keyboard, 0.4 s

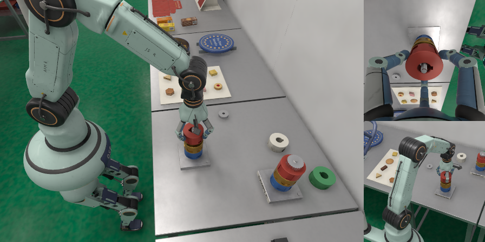R 18 596 464, 0 100 0, -91 0 42, 68, tips 0 -42 146, 36 21 146, -36 21 146. Base. Camera 760, -3 76 65, 100 4 0

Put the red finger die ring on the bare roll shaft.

> f15 w1 x15 thumb 0 -5 1 index 5 3 2 middle -6 3 2
